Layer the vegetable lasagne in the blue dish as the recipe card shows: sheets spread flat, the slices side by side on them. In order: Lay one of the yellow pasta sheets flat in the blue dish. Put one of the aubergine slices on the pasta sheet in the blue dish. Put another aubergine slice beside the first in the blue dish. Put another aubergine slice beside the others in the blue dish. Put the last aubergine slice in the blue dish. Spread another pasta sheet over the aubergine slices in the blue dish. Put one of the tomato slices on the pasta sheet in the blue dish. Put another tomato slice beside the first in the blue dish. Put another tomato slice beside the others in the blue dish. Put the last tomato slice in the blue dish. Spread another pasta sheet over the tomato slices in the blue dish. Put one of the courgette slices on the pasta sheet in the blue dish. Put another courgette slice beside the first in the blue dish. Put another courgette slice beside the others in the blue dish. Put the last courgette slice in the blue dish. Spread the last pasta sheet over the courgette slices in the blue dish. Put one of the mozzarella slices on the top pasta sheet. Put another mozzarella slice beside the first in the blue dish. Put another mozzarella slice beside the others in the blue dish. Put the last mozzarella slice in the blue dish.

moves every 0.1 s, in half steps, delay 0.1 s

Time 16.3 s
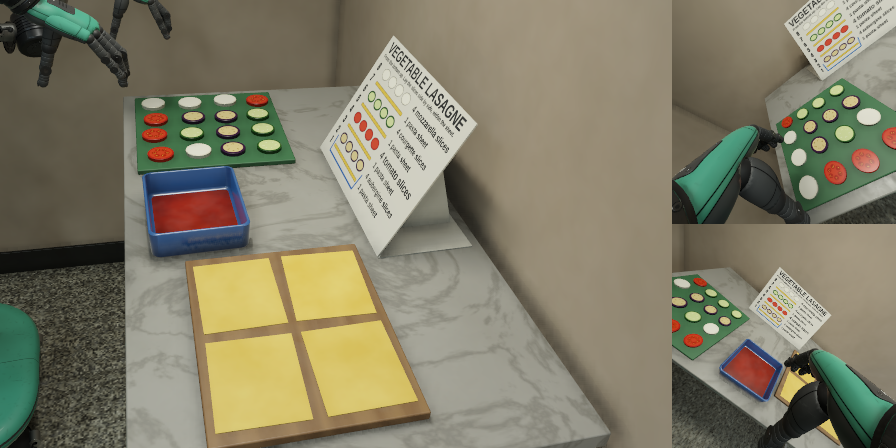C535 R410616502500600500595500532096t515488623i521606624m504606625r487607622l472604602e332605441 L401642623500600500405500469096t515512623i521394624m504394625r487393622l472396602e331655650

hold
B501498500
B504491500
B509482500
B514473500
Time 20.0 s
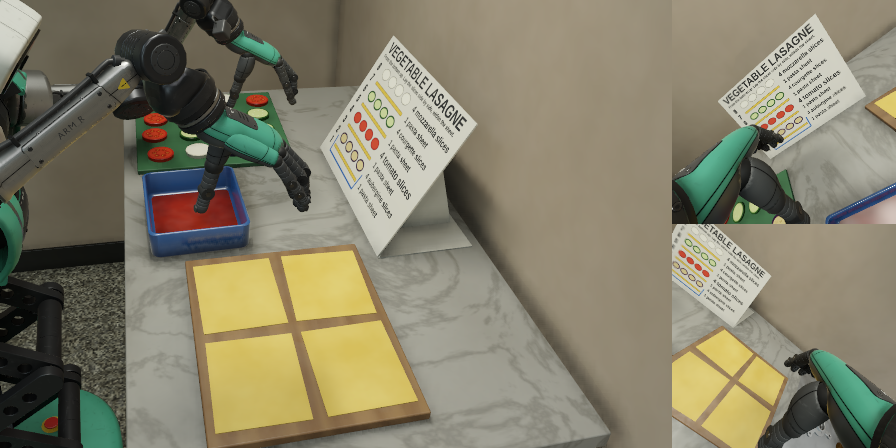C535 R484618423499600501595501532096t515488623i521606624m504606625r487607622l472604602e405607365 L476642547500600500405500469096t515512623i521394624m504394625r487393622l472396602e406655575

R501536459508490506500e493542477
R501544462508486506500e494548478
R502552469511482506500e497556479
R503560479512476505500e504562480
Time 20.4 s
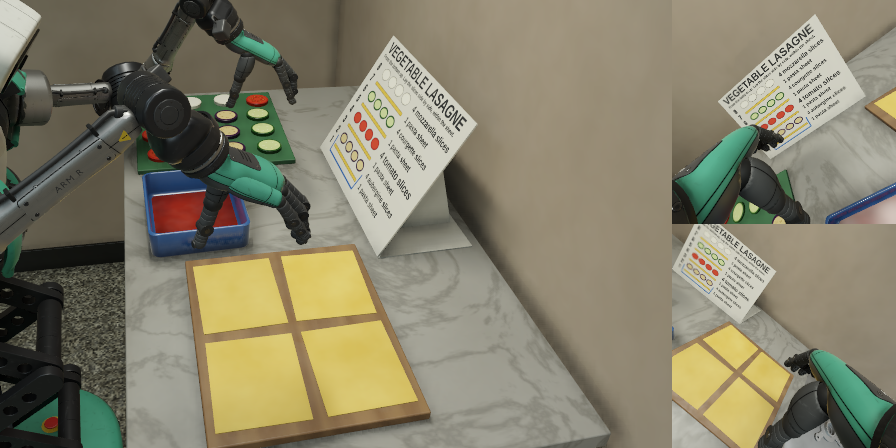C535 R484626415495600507592502540096t515488623i521606624m504606625r487607622l472604602e404616360 L476642547500600500405500469096t515512623i521394624m504394625r487393622l472396602e406655575

R503564495512472505500e511564485
R502566514511466504500
R502568533511460504500e531566499
R502564551511454501500e539564505
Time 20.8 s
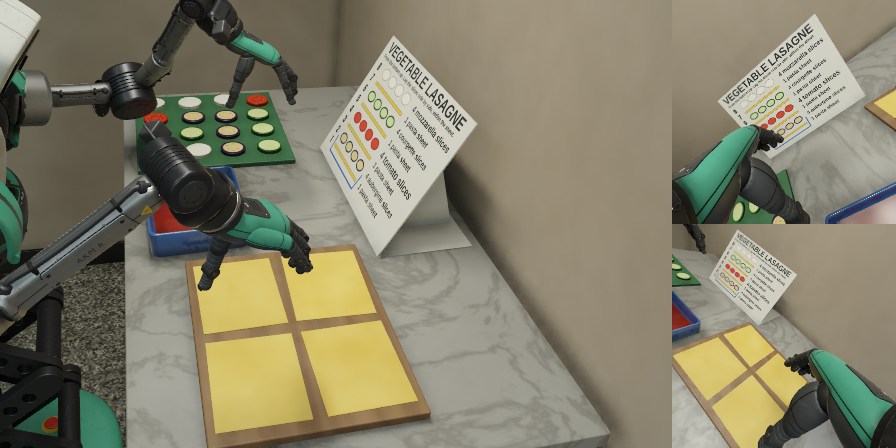C535 R485641417489598515579500562096t515488623i521606624m504606625r487607622l472604602e407632357 L476642547500600500405500469096t515512623i521394624m504394625r487393622l472396602e406655575

R498560568511450498500e547560515
R496554583509448495500e561562524
R492544594506446492500e559536528
R486538603503444492500e562522534
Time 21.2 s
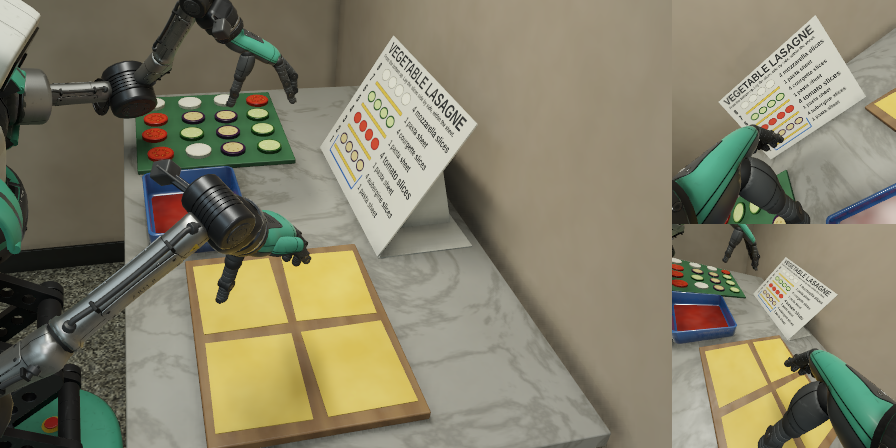C535 R484651430486598516556494583096t515488623i521606624m504606625r487607622l472604602e415641359 L476642547500600500405500469096t515512623i521394624m504394625r487393622l472396602e406654575

R482528604501444489500e557508535
R476526600499444487500e557504541
R474520592498448486500e551496540
R472516583497452487500e547486539
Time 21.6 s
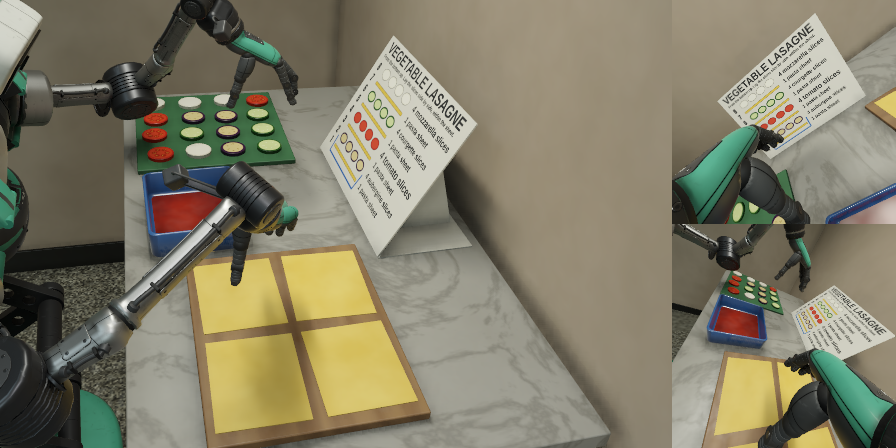C535 R480657451488599511518491598096t515488623i521606624m504606625r487607622l472604602e428645367 L477642547500600500405500469096t515512623i521394624m504394625r487393622l472396602e406655575

R471518573494456487500e543484537
R476514564494460487500e536480535
R478510551494466487500e526478530
R479508540494474490500e521478524
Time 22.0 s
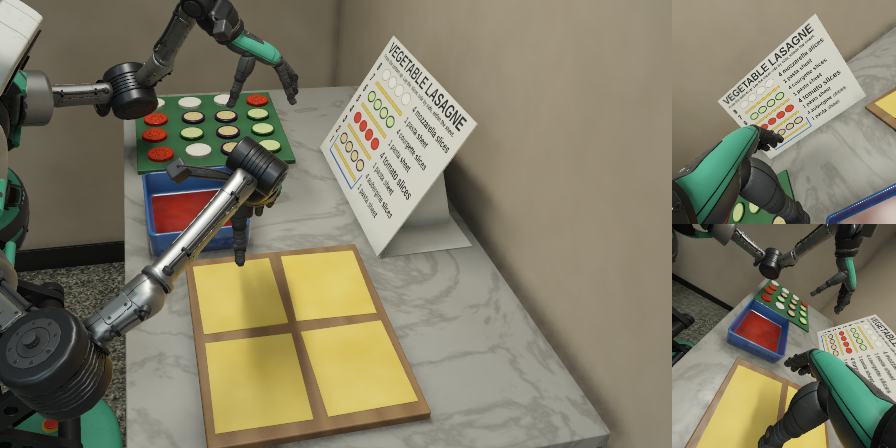C535 R476660465495600504488496599096t515488623i521606624m504606625r487607622l472604602e437641375 L477642547500600500405500469096t515512623i521394624m504394625r487393622l472396602e406655575

R481508530496480493500e517484520
R489506521496486495500e512488514
R495502512497490497500
hold
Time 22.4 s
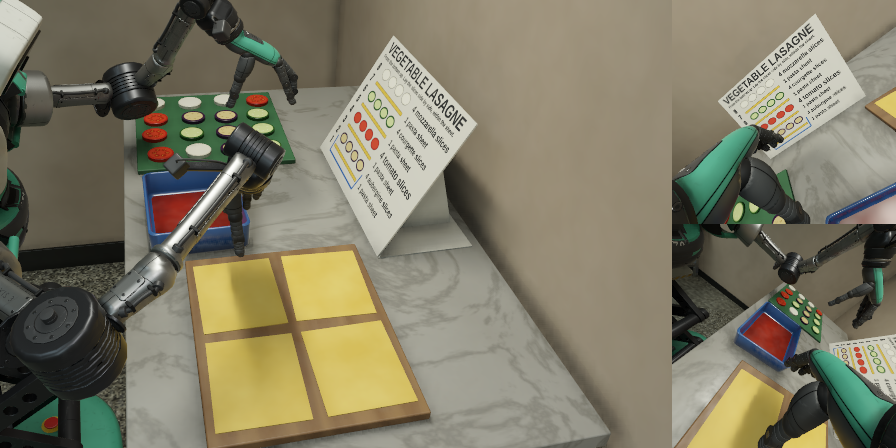C535 R473662470500600500474500597096t515488623i521606624m504606625r487607622l472604602e440638379 L476642547500600500405500469096t515512623i521394624m504394625r487393622l472396602e406655575

hold
hold
hold
R500502500t500502501i500498501m500498500r500498500l500499501 L497504505500504500500
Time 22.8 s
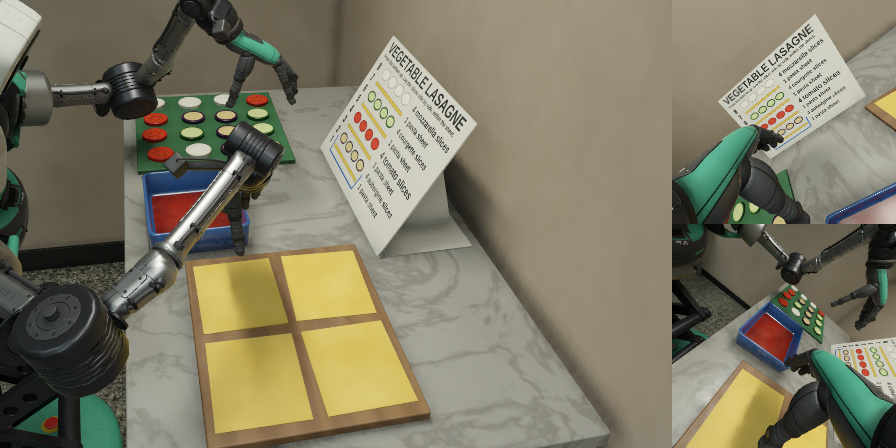C535 R472662471500600500473500596096t515488623i521606624m504606625r487607622l472604602e441637380 L476642547500600500405500469096t515512623i521394624m504394625r487393622l472396602e406655575

R500506500t500507501i500493501m500492500r500492500l500495503 L493506514500508500500e482500521
R499510498t500511501i500489501m500488500r500488500l500492504 L487512525500516500500e466498537
R497514500t500512500i500487500m500488500r500488500l501492504 L482516534500522500500e454498548
R497520500t500512500i500489500m500488500r500488500l501492504 L476524542500528500500e441502557
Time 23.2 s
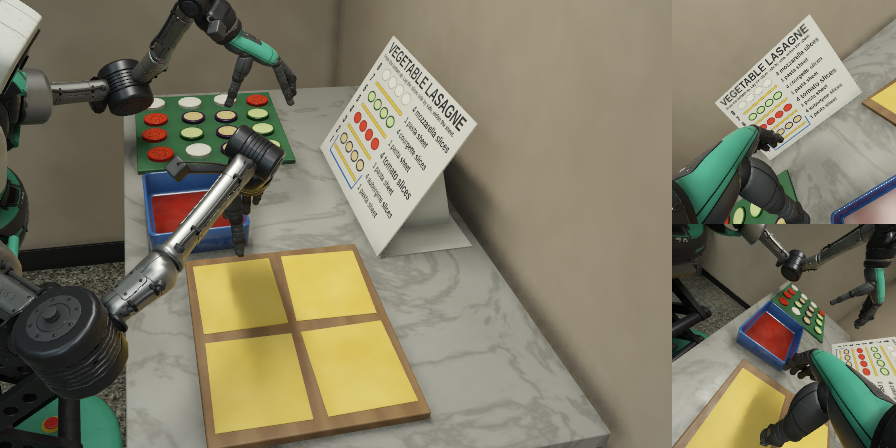C535 R472663470500600500473500596084t515497624i521596626m504596625r488596622l472598606e441638380 L475644550500600500403500477096t515512623i521394624m504394625r487393622l472396602e403655579

R499526498t500502500i500499500m500499500r500494500l500494503 L474528549500532500500e431502561
R502530499t500511500i500495500m500496500r500494500l500492502 L474530552500534500500e431508552
R500530500502500499500t500504500i500498500r500498500l500495501 L475528554497534500500e439514537
R500530500t500504500i500496500m500495500r500497500l500498500 L474526555497534500500
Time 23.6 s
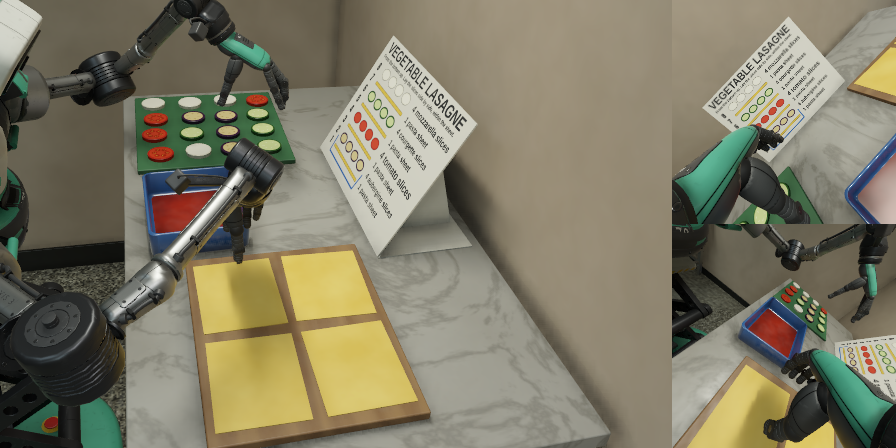C535 R472669470500600500473500596066t515508624i521588626m504589625r488587622l473587610e440639379 L470650560500600501400500499096t515512623i521394624m504394625r487393622l472396602e390655590

R500528500t500504500i500498500m500499500 L471526558500534500500
R498528501t501515499i500492500m500497500 L469530556500536500500
R498526501t500502500i500499500m500499500 L471530555500536500500
R498528501t500495500m500498500 L471530552500534500500
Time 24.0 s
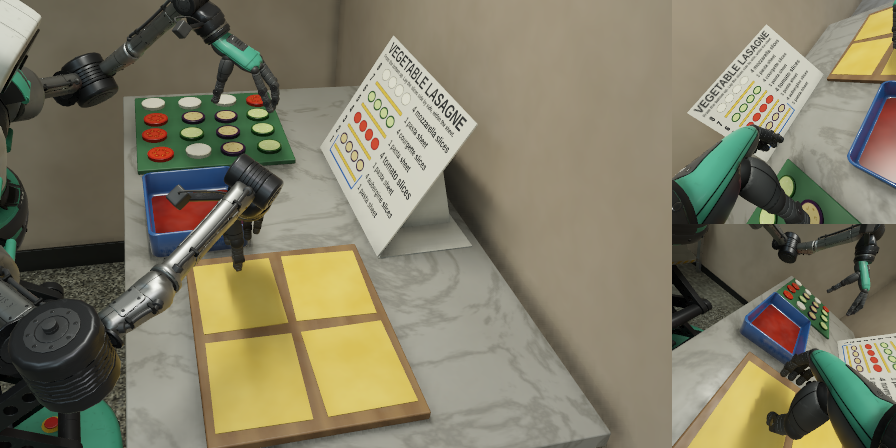C535 R472675471500600500473500596050t516518624i521582626m504585625r488585622l473584611e439641378 L463656573500600500404500527096t515512623i521394624m504394625r487393622l472396602e377660596

R498528501i500503500 L473530551500534500500
R498526501 L474526544500530500500
R499522498 L478522538498526501500
R499514498 L484514527501518502500
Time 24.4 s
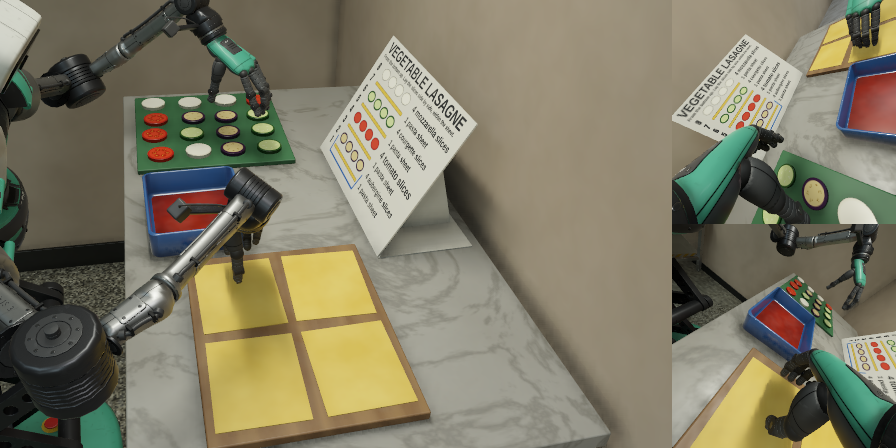C535 R472680471500600500473500596060t515510624i521584626m504585625r488585622l473584611e439643378 L459661581501600500411501545096t515512623i521394624m504394625r487393622l472396602e371661598

R500510500 L489510518501512502500
R500504500 L494504508
hold
L500500500500500500500
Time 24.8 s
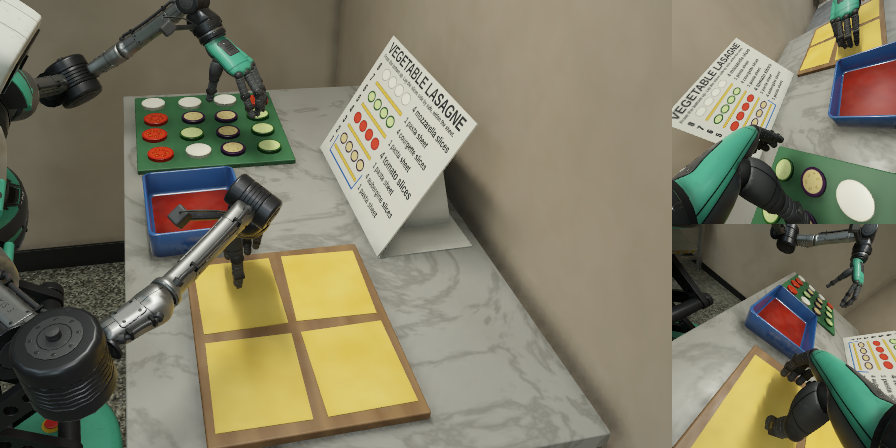C535 R472682471500600500473500596060t515510624i521584626m504585625r488585622l473584611e439644377 L457663584500600500414500551096t515512623i521394624m504394625r487393622l472396602e369662599

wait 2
R500502500
R500506500
R499510498
R499510498
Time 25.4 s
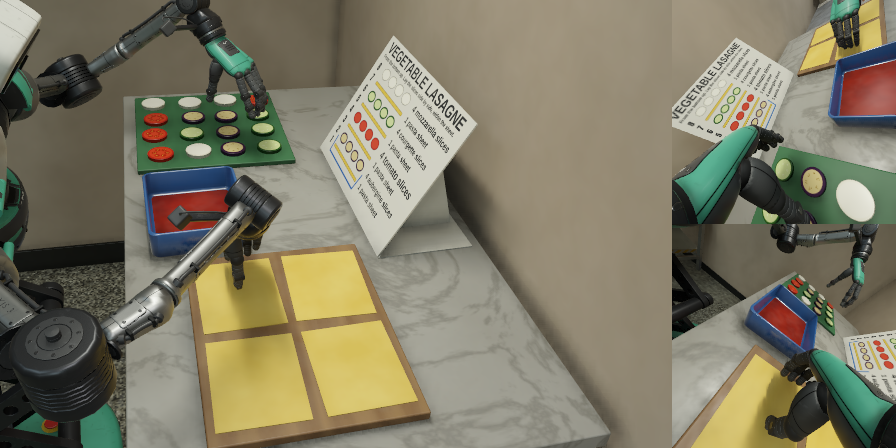C535 R472683471500600500473500596060t515510624i521584626m504585625r488585622l473584611e439644377 L457663584500600500414500551096t515512623i521394624m504394625r487393622l472396602e369662598

R499512498
R499512498
R499514498
R500514500
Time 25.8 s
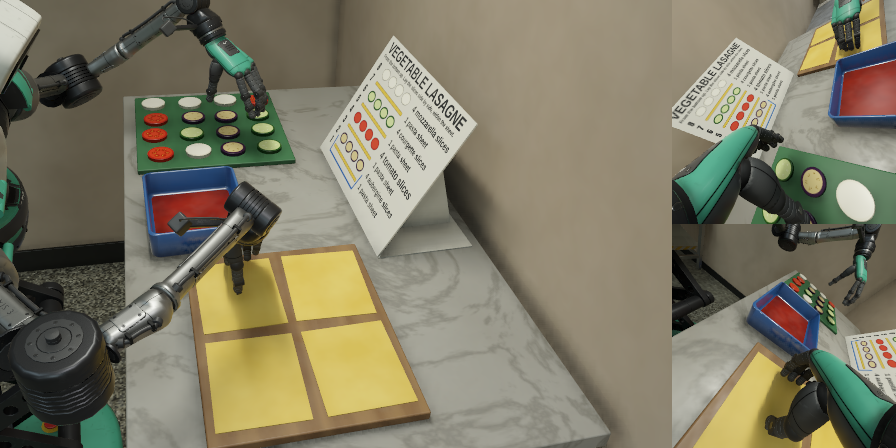C535 R472685470500600500473500596060t515510624i521584626m504585625r488585622l473584611e438644377 L457663584500600500414500551096t515512623i521394624m504394625r487393622l472396602e369662598

R500514500
R500512500
R500500500
hold
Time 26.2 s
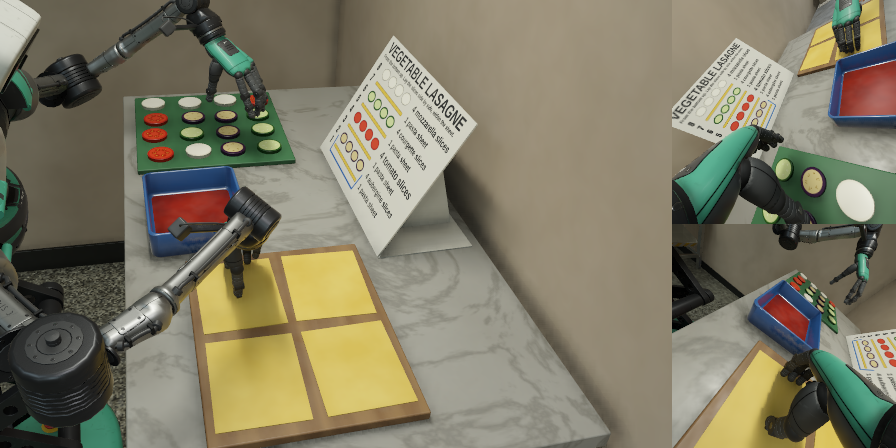C535 R472687470501600501473500596060t515509624i521584626m504584625r488585622l473584611e438645377 L457663584500600500414500551096t515512623i521394624m504394625r487393622l472396602e369662598

hold
hold
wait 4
R499504498
hold
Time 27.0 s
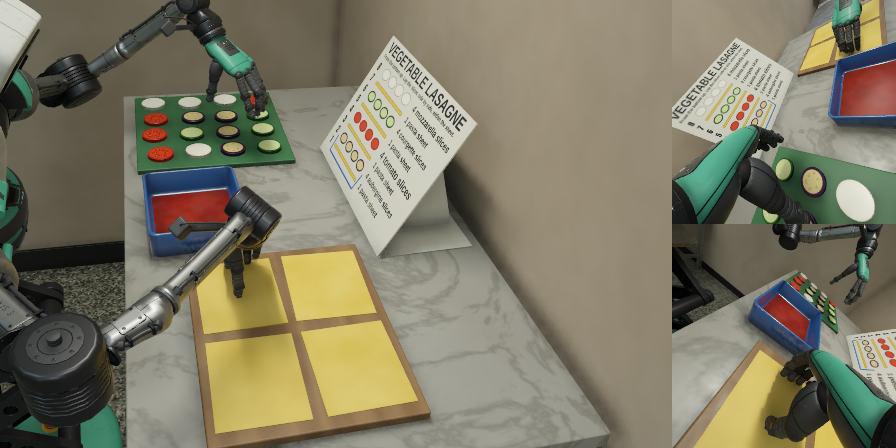C535 R472687471500600501473500596060t515509624i521584626m504584625r488585622l473584611e438645377 L457663584500600500414500551096t515512623i521394624m504394625r487393622l472396602e369662598

hold
R500506500
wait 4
Rt500506500i500495500m500495500r500495500l499502499
Rl499502499
Rr500495500l499503498
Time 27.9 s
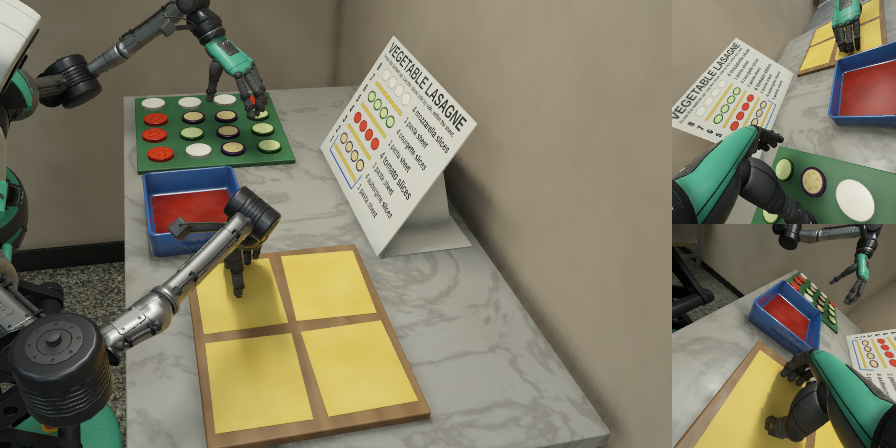C535 R472687471501600501473499596057t515510624i521582626m504582625r488581622l473582611e438645377 L457663584500600500414500551096t515512623i521394624m504394625r487393622l472396602e369662598

Ri500495500m500495500r500495500
Rt500505500m500495500r500495500l499504498
Rt500505500i500495500m500495500r500495500l499503498
Rt500505500i500495500m500495500r500495500l499508498
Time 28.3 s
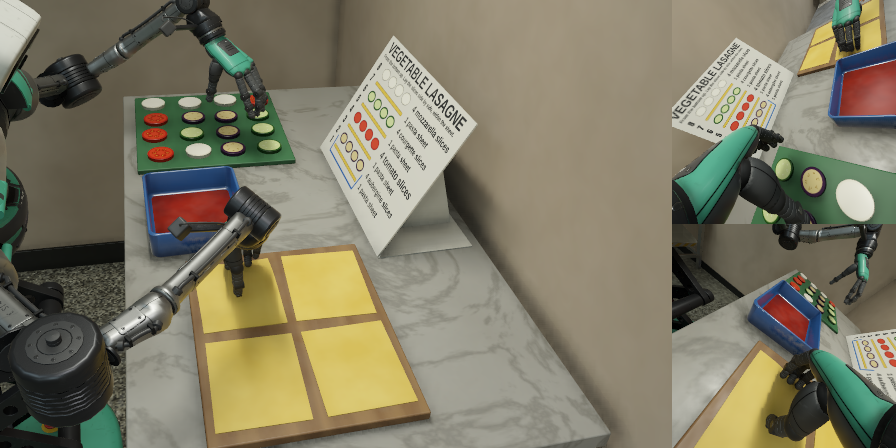C535 R472687471501600501473499596053t515511624i521580626m504578625r488575622l473583611e438645377 L457663584500600500414500551096t515512623i521394624m504394625r487393622l472396602e369662598

Ri500495500m500495500r500495500
Rt500505500i500495500m500495500r500495500
Rt500501500i500494500m500495500r500495500
Rm500495500r500495500
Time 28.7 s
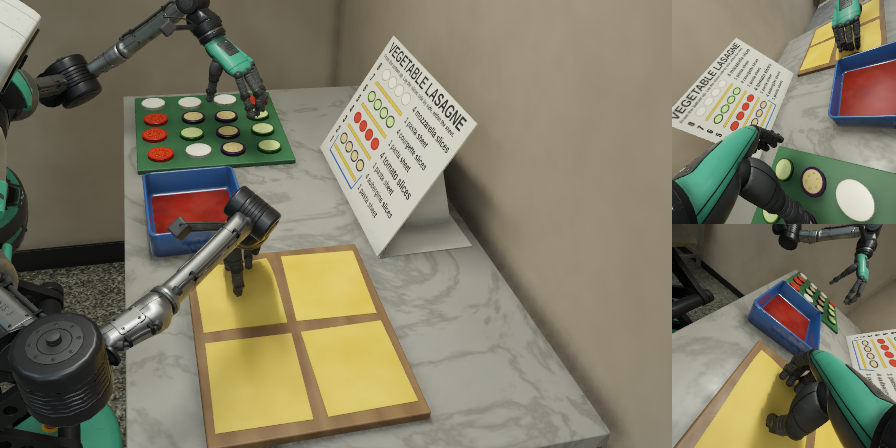C535 R472687471501600501473499596048t515512625i521578626m504574625r488570622l472590609e438645377 L457663584500600500414500551096t515512623i521394624m504394625r487393622l472396602e369662598

R500506497i500494500m500495500r500495500
Ri500493500m500495500r500495500
Ri500493500m500494500r500495500
Ri500492499m500494500r500495500
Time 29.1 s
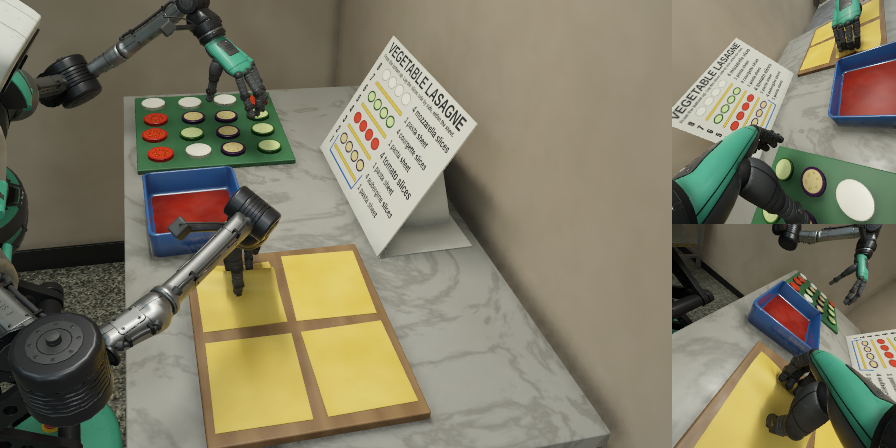C535 R472687471501600501473499596043t515512624i521574626m504567626r488563622l472590609e438645377 L457663584500600500414500551096t515512623i521394624m504394625r487393622l472396602e369662598

Ri500497499m500494500r500495500
Rm500494500r500495500
Rm500494500r500494500
Rm500494500r500494500
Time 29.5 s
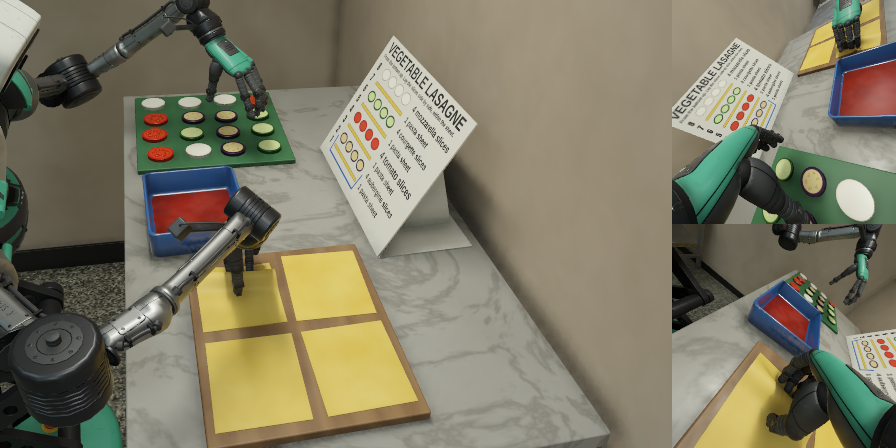C535 R472687471501600501473499596039t515513624i521571625m504562626r488557622l472590609e438645377 L457663584500600500414500551096t515512623i521394624m504394625r487393622l472396602e369662598

Rt500503500i500499500m500499500r500502500
Rt500508499i500497499m500499499r500506500
Rt501513499i500494499m500498499r500505500
R502506499t501514499i500494499m500497499
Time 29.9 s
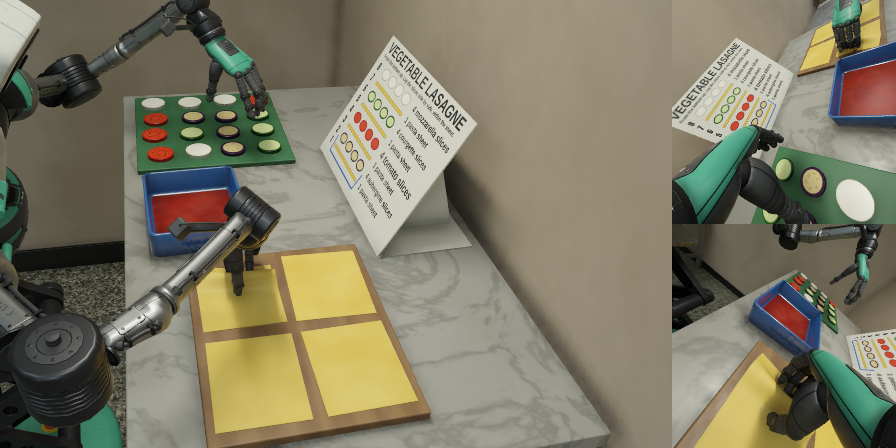C535 R472687470501600501473500596034t515515624i521569625m504559625r488558622l472591609e438645377 L457663584500600500414500551096t515512623i521394624m504394625r487393622l472396602e369662598

Ri500495499m500497499
Rt501511499i500496500m500497500r500498500
Ri500497500m500497500r500497500
Rt501509498i500497500m500497500
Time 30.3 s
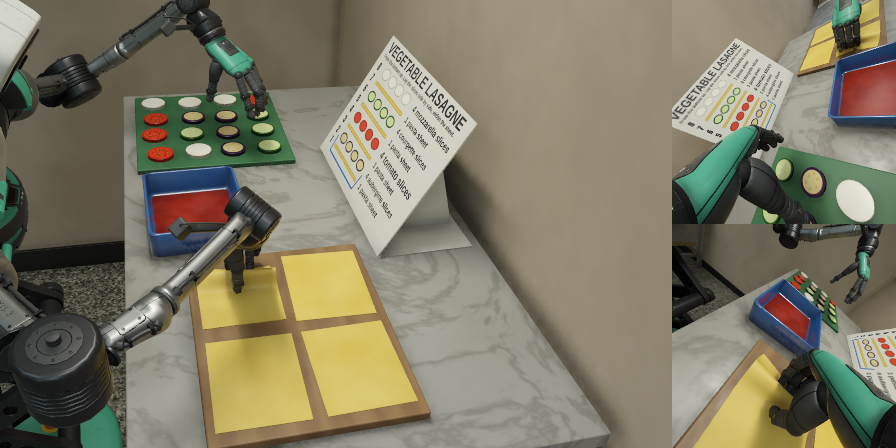C535 R472687470501600500473500596020t515524624i521562624m504555625r488557622l472591609e438645377 L457663584500600500414500551096t515512623i521394624m504394625r487393622l472396602e369662598

Rt500509498i500497499m500496499r500497500
Ri500497500r500497500
Rm500497500
Rt500503500i500498500r500498500
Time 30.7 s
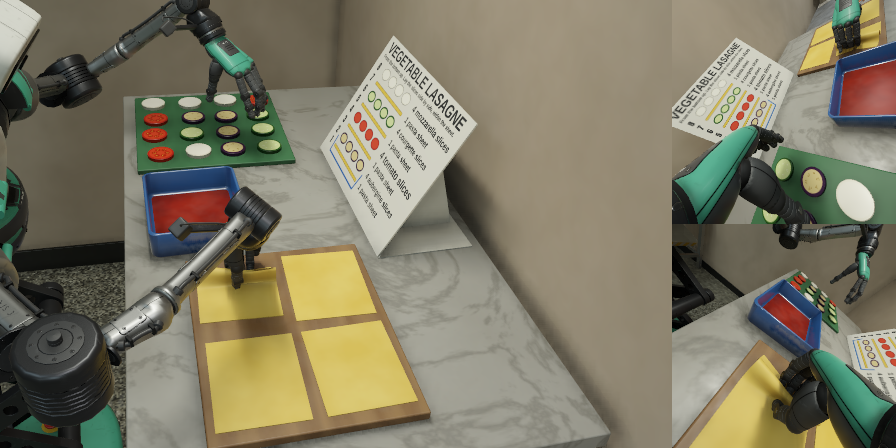C535 R472687471501600500473500596009t515531622i521560624m504552624r488554622l472591609e438645377 L457663584500600500414500551096t515512623i521394624m504394625r487393622l472396602e369662598

Rt500503500i500497500m500498500r500498500
Rm500498500r500498500
Rt500503500i500497500m500497500r500497499
Rt500503500i500496500m500497500
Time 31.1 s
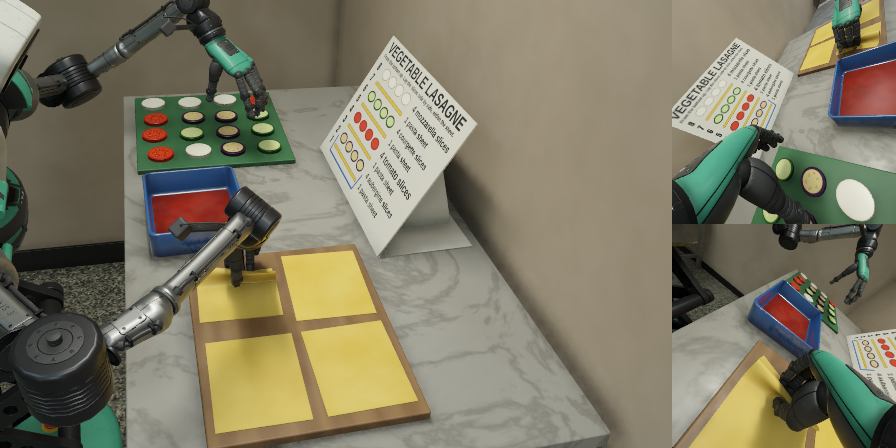C535 R472687471501600501473499596005t516534622i521558624m504550624r488552622l472591609e438645377 L457663584500600500414500551096t515512623i521394624m504394625r487393622l472396602e369662599

Rt500503499i500496499m500497499r500497500
Rt500504499i500496499m500496499r500497500
Ri500497499
hold
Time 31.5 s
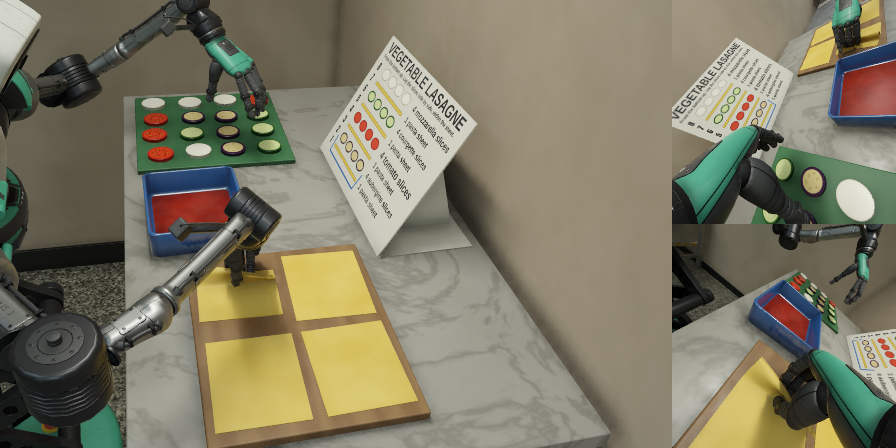C535 R472687471501600501473499596000t516536622i521554624m504548624r488548622l472591609e438645377 L457663584500600500414500551096t515512623i521394624m504394625r487393622l472396602e369662598

Ri500498500
Rt500504499r500499500
Rm501497499
Rt500505499i500498499
Rt500506498i500497499m501496499
Rt501514495i500493497m500494498l500499500
Rt502521491i499490495m501492496
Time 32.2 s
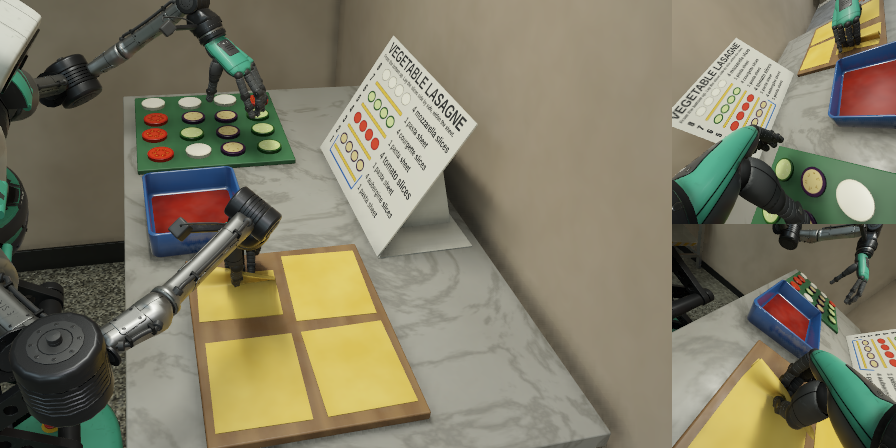C535 R472687471501600501473500596000t516536623i521553624m504547625r488547621l472591609e438645377 L457663584500600500414500551096t515512623i521394624m504394625r487393622l472396602e369662598

Rt502522491m501492496l500498500
Ri499490496l500498501
Rl500497501
Rl501498500
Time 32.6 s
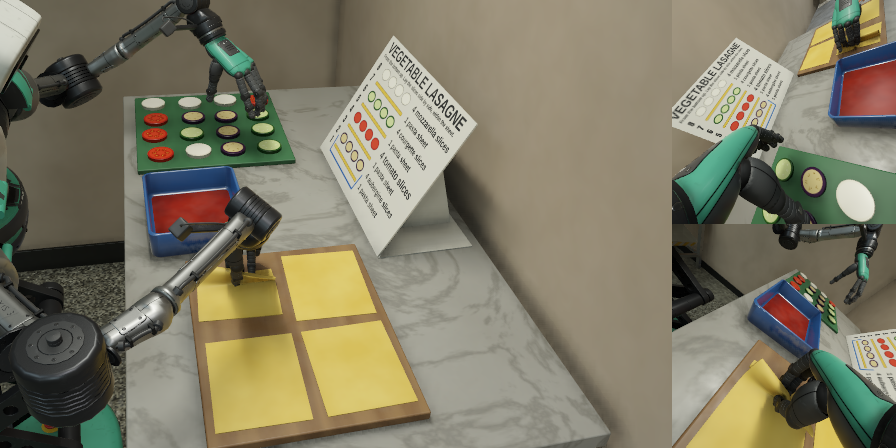C535 R472687471501600501473500596000t516537622i521552624m506547625r488547621l472588609e438645377 L457663584500600500414500551096t515512623i521394624m504394625r487393622l472396602e369662598

Ri499489495l501500500
R499504498t502522491l500501500
hold
Rl500501500
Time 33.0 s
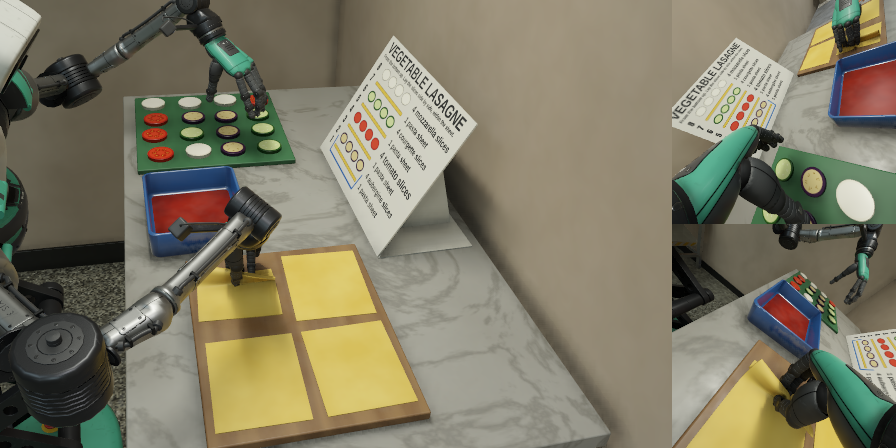C535 R472687470501600501473500596000t516537623i520552624m505547625r488547621l472589609e438645377 L457663584500600500414500551096t515512623i521394624m504394625r487393622l472396602e369662598

Ri500488495
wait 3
R499498498
R500490500
R500474500
R500458500
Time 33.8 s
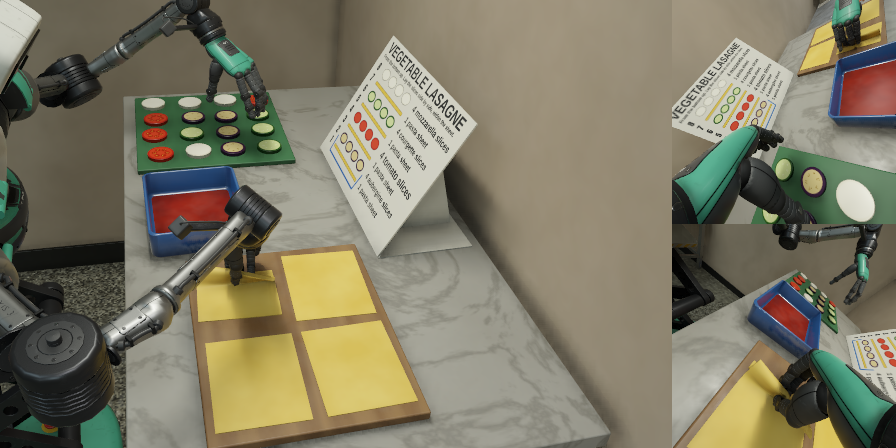C535 R472686470500600500473500596000t516537623i521552624m505547625r488547621l472589609e438645377 L457663584500600500414500551096t515512623i521394624m504394625r487393622l472396602e369662598

R500446500
R500440500
R499436498
R496436498498500501500
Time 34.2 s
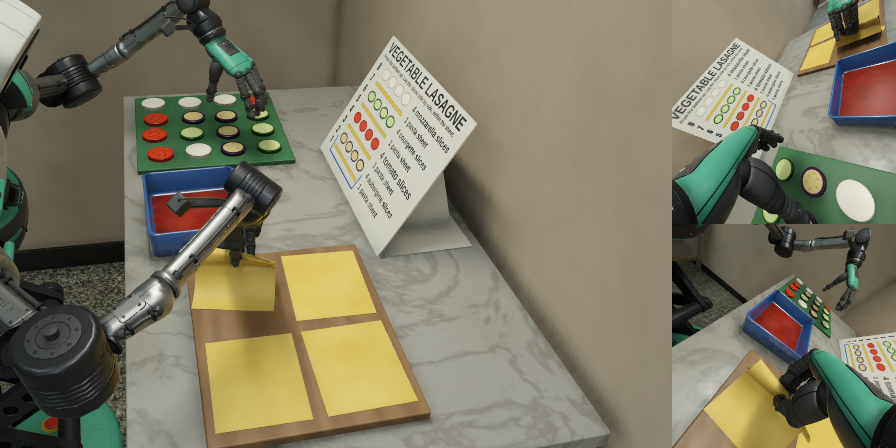C535 R472675470501600500473500596000t516537623i521552624m505547625r488547621l472589609e439643378 L457663584500600500414500551096t515512623i521394624m504394625r487393622l472396602e369662598

R494434502
R494436508e510476515
R486440517e512474516
R480446526500498500500
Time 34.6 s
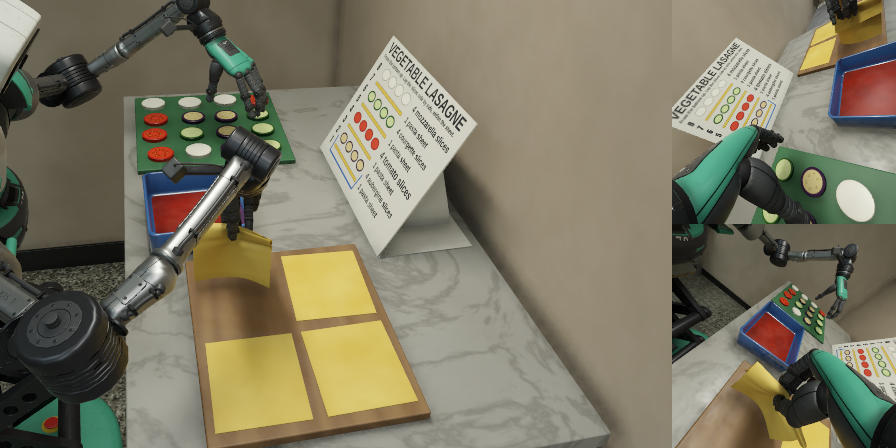C535 R471662471500600500473500596000t516537623i521552624m505547625r488547621l472589609e441639380 L457663584500600500414500551096t515512623i521394624m504394625r487393622l472396602e369662598

R472458535
R469462540
R469474538
R472480532
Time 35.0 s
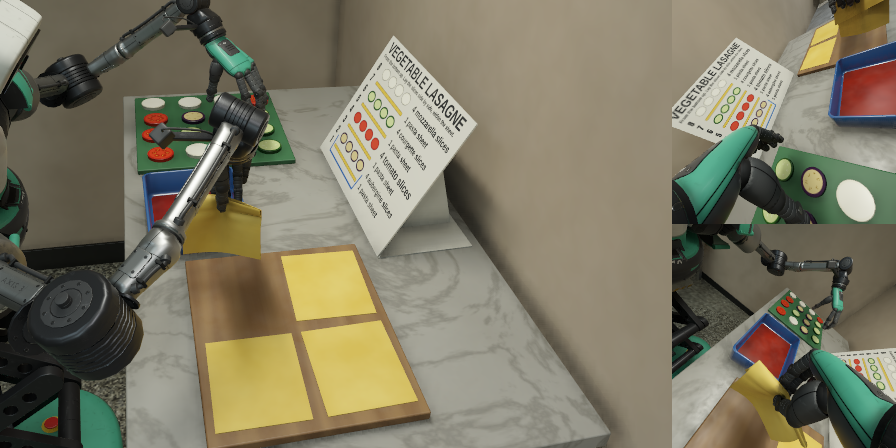C535 R465653479500600500472500596000t516537623i521552624m505547625r488547621l472589609e444635385 L457663584500600500414500551096t515512623i521394624m504394625r487393622l472396602e369662598

R480486523501498502500
R485490516
R492494507
hold
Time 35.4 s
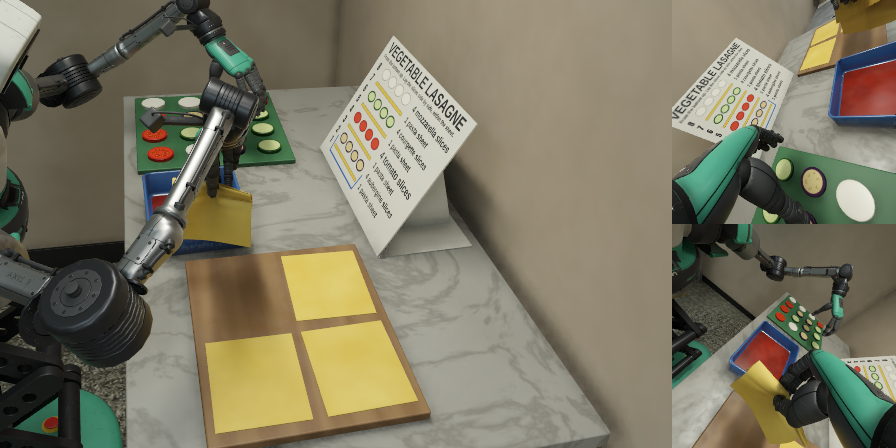C535 R462651483500600500471500596000t516537623i521552624m505547625r488547621l472589609e446634387 L457663584500600500414500551096t515512623i521394624m504394625r487393622l472396602e369662598

hold
hold
hold
hold
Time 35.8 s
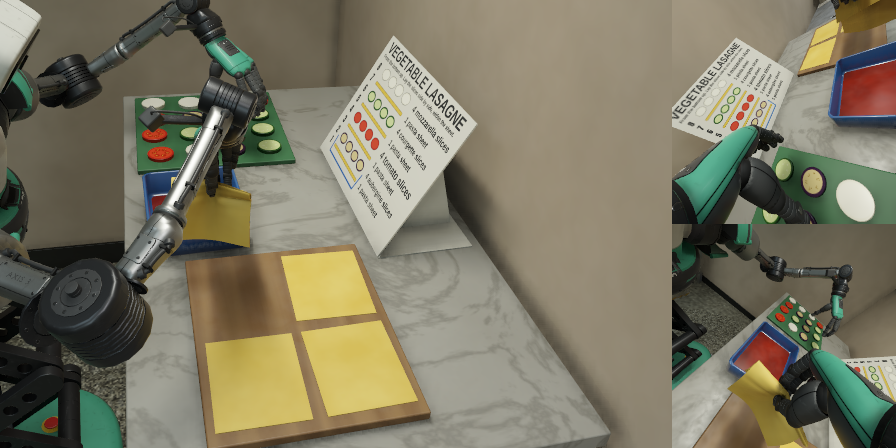C535 R462651483500600500471500596000t516537623i521552624m505547625r488547621l472589609e446634388 L457663584500600500414500551096t515512623i521394624m504394625r487393622l472396602e369662598

hold
hold
hold
hold
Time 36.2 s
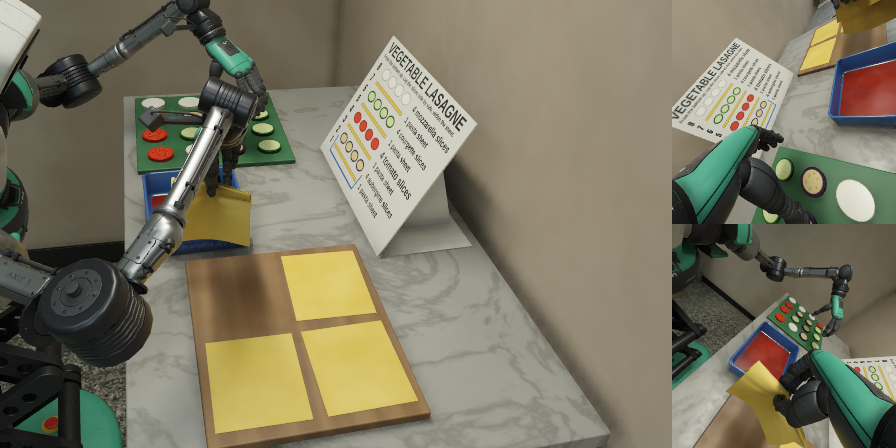C535 R462651483500600500471500596000t516537623i521552624m505547625r488547621l472589609e446634388 L457663584500600500414500551096t515512623i521394624m504394625r487393622l472396602e369662598

hold
hold
hold
hold
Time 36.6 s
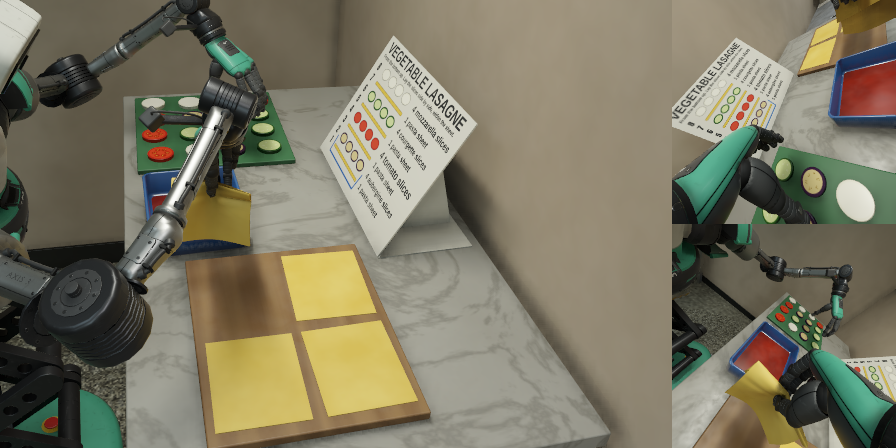C535 R462651483500600500471500596000t516537623i521552624m505547625r488547621l472589609e446634388 L457663584500600500414500551096t515512623i521394624m504394625r487393622l472396602e369662598

hold
hold
hold
hold
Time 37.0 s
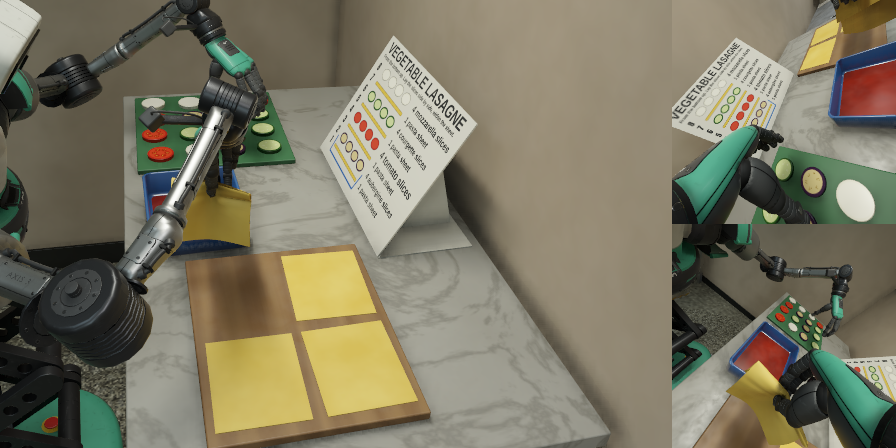C535 R462651483500600500471500596000t516537623i521552624m505547625r488547621l472589609e446634388 L457663584500600500414500551096t515512623i521394624m504394625r487393622l472396602e369662598

hold
hold
hold
hold
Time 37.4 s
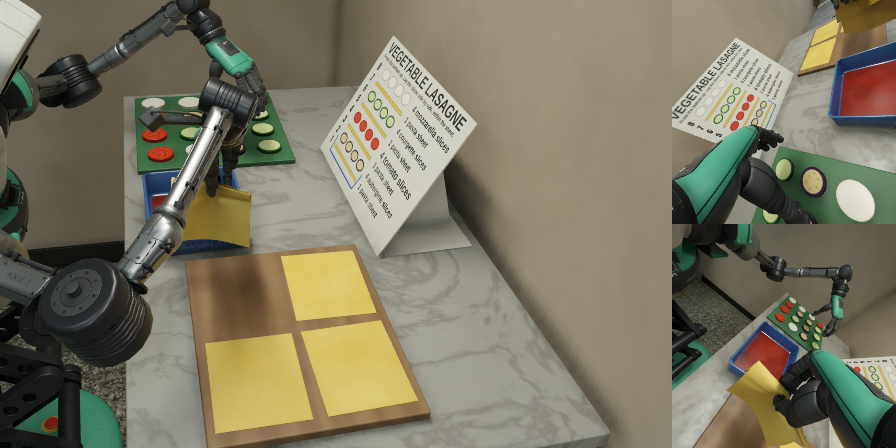C535 R462651483500600500471500596000t516537623i521552624m505547625r488547621l472589609e446634388 L457663584500600500414500551096t515512623i521394624m504394625r487393622l472396602e369662598

hold
hold
hold
hold
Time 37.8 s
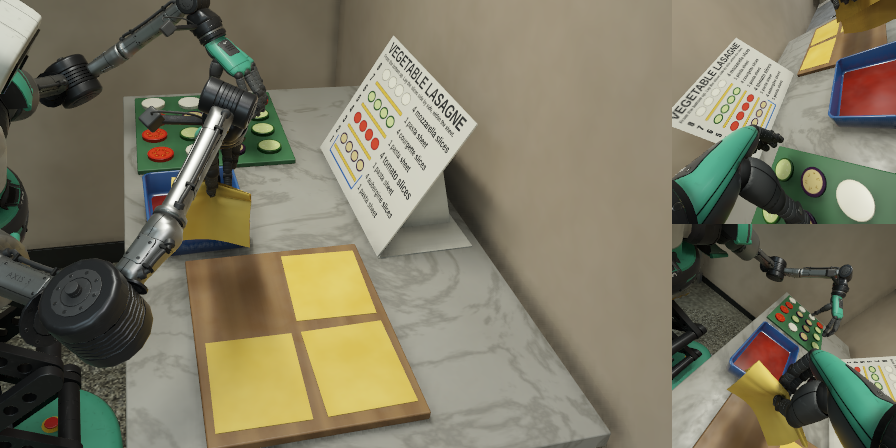C535 R462651483500600500471500596000t516537623i521552624m505547625r488547621l472589609e446634388 L457663584500600500414500551096t515512623i521394624m504394625r487393622l472396602e369662598

hold
hold
R497498505
R495500510499498498500
